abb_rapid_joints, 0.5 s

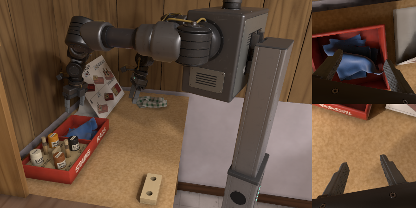R joints 86 10 -105 104 -63 -19 129, 483 -5 171, 19 23 -96, 78 -62 0, 60. L joints 91 12 -124 62 -52 8 -33, 682 193 148, 20 -2 -98, 2 -100 2, 79. Torso joints 911. Base. Camera -226 920 683, 48 -77 -42, -84 -54 3
T_ROB_R: MoveAbsJ [86.5,9.8,-104.8,104.2,-62.7,-18.5,129.5], vmax, fine, tool0;
T_ROB_R: g_MoveTo 59.8;
T_ROB_L: MoveAbsJ [91.5,12.3,-124.4,61.8,-52.0,7.6,-33.4], vmax, fine, tool0;
T_ROB_L: g_MoveTo 78.6;
Set_torso [910.8];
Set_base [0.0,0.0,0.0];

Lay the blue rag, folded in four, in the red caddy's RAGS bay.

T_ROB_R: MoveAbsJ [86.5,9.8,-104.8,104.2,-62.8,-18.4,129.5], vmax, fine, tool0;
T_ROB_L: MoveAbsJ [87.6,12.6,-126.8,53.5,-41.8,18.2,-72.7], vmax, fine, tool0;
T_ROB_L: g_MoveTo 54.9;
Set_base [0.1,0.0,0.0];
